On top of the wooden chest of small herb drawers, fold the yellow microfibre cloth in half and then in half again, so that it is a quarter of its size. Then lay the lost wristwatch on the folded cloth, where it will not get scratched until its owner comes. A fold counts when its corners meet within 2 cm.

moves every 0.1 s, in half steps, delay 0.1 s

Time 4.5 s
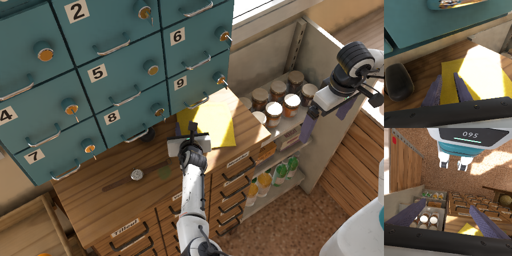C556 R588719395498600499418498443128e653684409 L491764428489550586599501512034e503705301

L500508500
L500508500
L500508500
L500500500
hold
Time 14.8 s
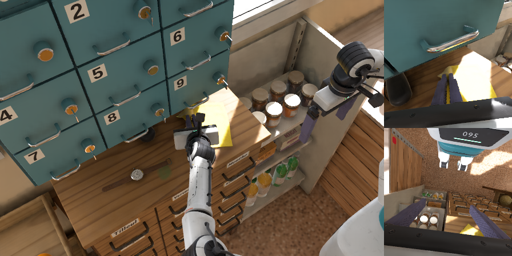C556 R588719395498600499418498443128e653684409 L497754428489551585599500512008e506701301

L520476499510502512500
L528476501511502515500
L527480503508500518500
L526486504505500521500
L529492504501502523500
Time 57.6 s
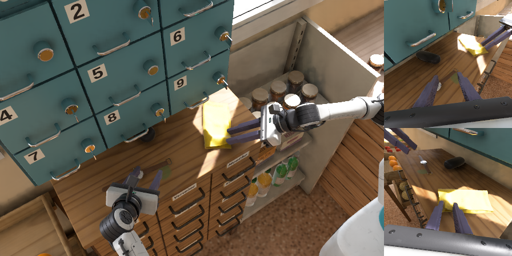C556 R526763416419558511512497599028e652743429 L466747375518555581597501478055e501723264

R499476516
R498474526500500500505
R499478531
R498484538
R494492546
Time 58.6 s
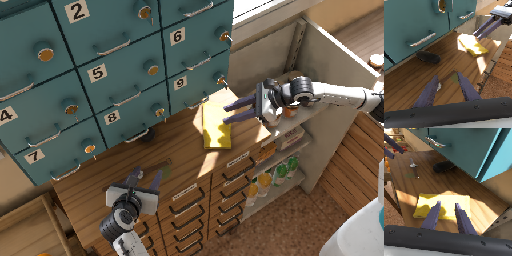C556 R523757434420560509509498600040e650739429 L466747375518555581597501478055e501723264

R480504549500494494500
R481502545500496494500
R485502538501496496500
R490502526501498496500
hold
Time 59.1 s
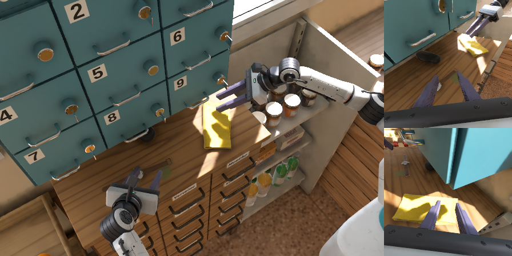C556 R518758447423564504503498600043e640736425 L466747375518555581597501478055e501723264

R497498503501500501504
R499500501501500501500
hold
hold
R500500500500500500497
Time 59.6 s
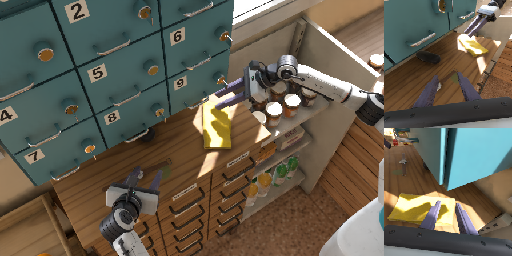C556 R518758448424565504503497600047e638735424 L466747375518555581597501478055e501723264

hold
hold
hold
R500502497
R497504494
R494508495500498500500
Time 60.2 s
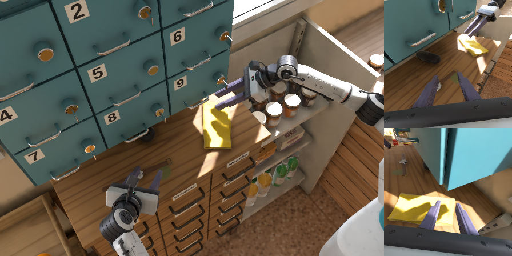C556 R518758448424565504503497600044e638735424 L466747375518555581597501478055e501723264

R493510493
R495510493500498500505
R495510493
R494510497
R496510499
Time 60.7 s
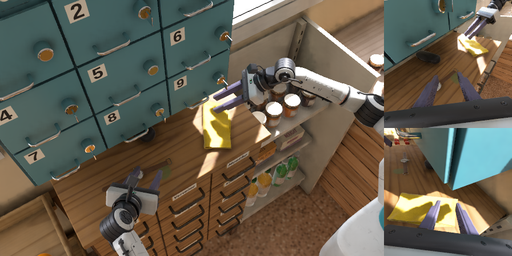C556 R516760446424565503502497600044e637737424 L466747375518555581597501478055e501723264

R496510499500500500497
R497510500
R497512500
R499512499500500500507
R500512500
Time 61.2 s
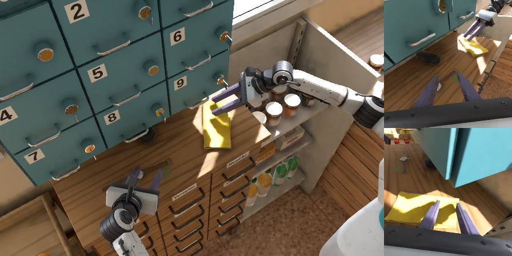C556 R515763446424565503502497600046e637738423 L466747375518555581597501478055e501723264

R501510501
R501510501
R503510500
hold
R500500500
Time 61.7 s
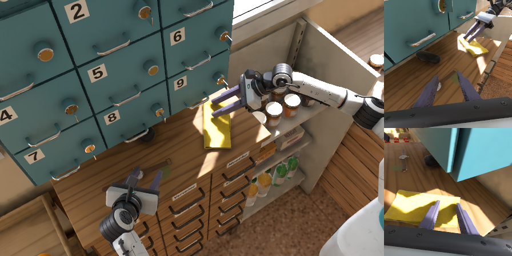C556 R515765446423564503502497600046e637739424 L466747375518555581597501478055e501723264

hold
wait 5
R500504500
hold
R500506500
hold
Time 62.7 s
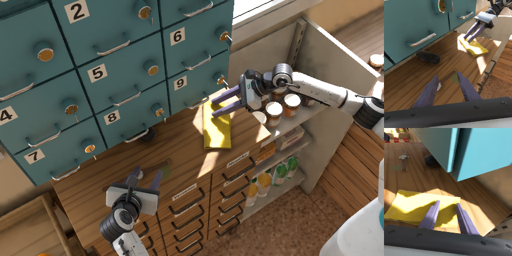C556 R515765446423564503502497600046e637739424 L466747375518555581597501478055e501723264

R500508500
R500508500501500499494
hold
R499508499499500499490
R500508497499500499490
R500508497499500499497
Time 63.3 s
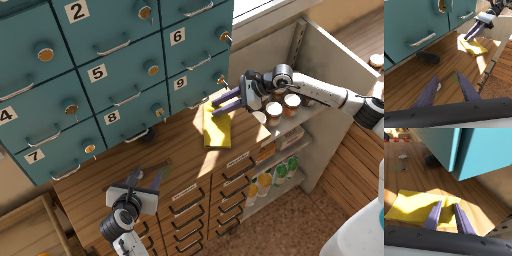C556 R515766446423564503502497600035e638740424 L466747375518555581597501478055e501723264

R500510497
R500508497500500497495
R500510494
R500510494501500499496
hold
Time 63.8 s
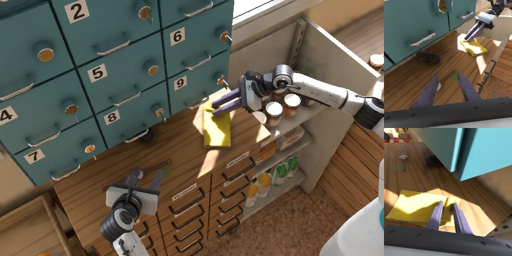C556 R515766445423564504502497600029e638740424 L466747375518555581597501478055e501723264

R500508497499500499496
R500510494
R501510496499498499496
R500510494500498497500
R500510497498500496495
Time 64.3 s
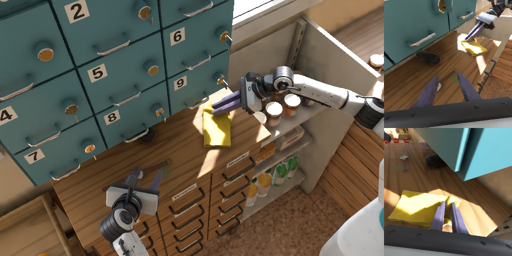C556 R515766444423563503502496600017e638740424 L466747375518555581597501478055e501723264

hold
R500510497500500497496
hold
R500510497500500497496
hold
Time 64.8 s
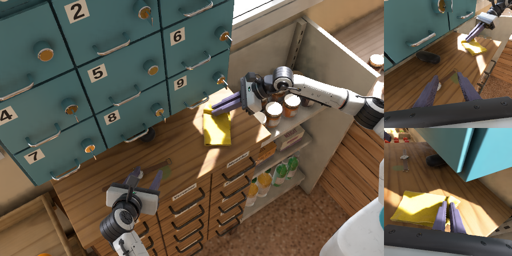C556 R515765444423564504502496600011e638740424 L466747375518555581597501478055e501723264

hold
R501508499
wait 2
R500504497500496497500
R500498497500494497500
R500492494501496499500
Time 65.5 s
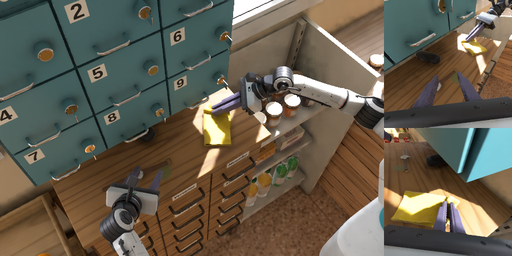C556 R515765443423564503501496600009e638740424 L466747375518555581597501478055e501723264

R498486493506498500500
R500480492511500499500
R499480489514500499500
R501480487517500499500
R501482487521500500500
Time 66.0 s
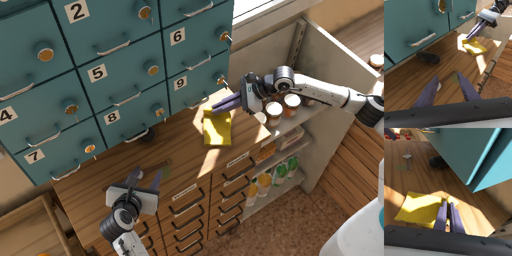C556 R515762441424565507499489599009e638737424 L466747375518555581597501478055e501723264

R501484484524500500500
R501484482526498502500
R499486480527498500500
R498490482530500500500
R499490480530500500500
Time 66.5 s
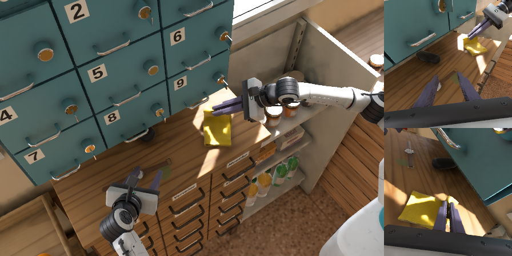C556 R515757437424561521499467594009e641733425 L466747375518555581597501477055e501723264

R500492479528500501500
R502496480527500500500
R502498480527500500500
R500500479528500501500
R499502480527500500500
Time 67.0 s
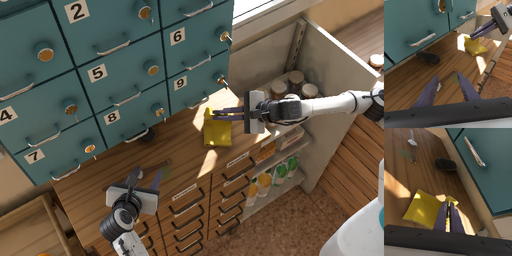C556 R515756432423553536499443582008e640731425 L466747375518555581597501478055e501723264

R499502489517498499500
hold
R501500501500500500500
hold
hold
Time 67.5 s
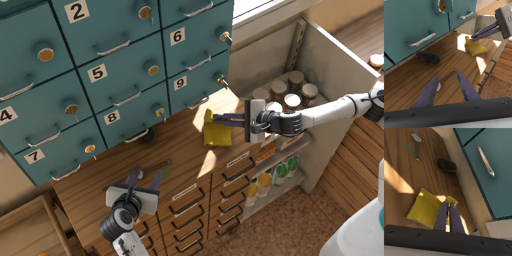C556 R515756430423548542499433574008e640730425 L466747375518555581597501478055e501723264

R498500496510502501500
R498500490520502502500
R498500485526500502500
R499500486527500500500
R501504484528500501500
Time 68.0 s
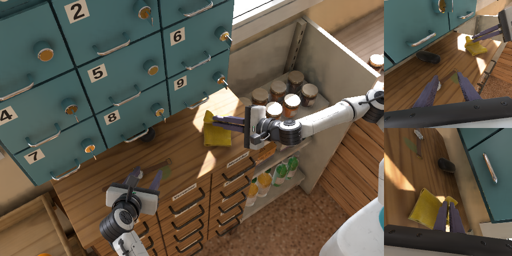C556 R515756428423540549500423564008e638731424 L466747375518555581597501478055e501723264

R501506484531502501500
R501510487530502500500
R499512486530500500500e483498490
R499512486530500500500e481472485
R499510489527500500500e475434474
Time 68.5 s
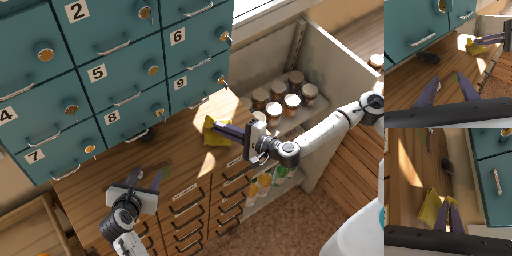C556 R515758424423524559501408540008e634731422 L466747375518555581597501478055e501723264

R500508492524500500500e471420466
R501506496521500500500e473430462
R501504499511500499500e483460474
hold
hold
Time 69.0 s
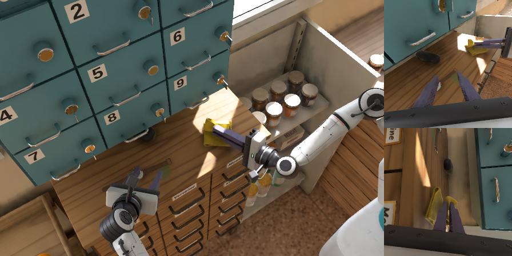C556 R515759423422513562502403523008e628716414 L466747375518555581597501478055e501723264

hold
R500500500501500499500
R500500500501500499506
R501498499
R501496496500500500515
hold
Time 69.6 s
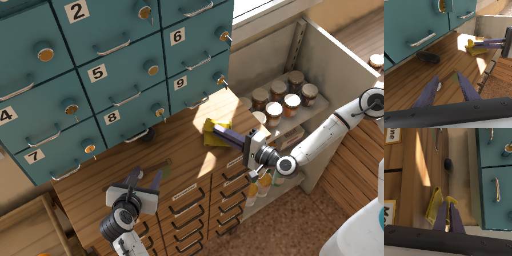C556 R515759423423514562501403523014e628715414 L466747375518555581597501478055e501723264

R501498496
R501498490
R501498482
R500496473497500500500
R501494466493500499504
